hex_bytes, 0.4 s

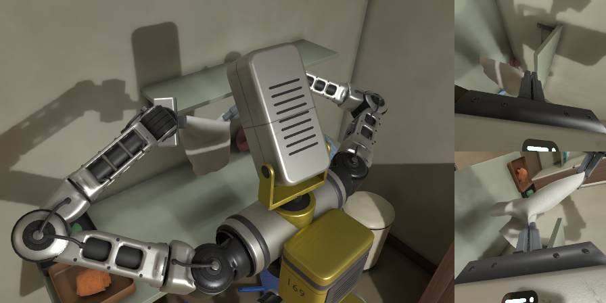R 2 570 919, -78 53 -33, -49 -85 -20, 2. L -140 510 809, 0 51 86, -6 -86 51, 2. Base. Camera 917, 0 60 80, 100 0 0

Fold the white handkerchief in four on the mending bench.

7F77C381B8097F27EECD381283F7EE7E9860866FFF800800800
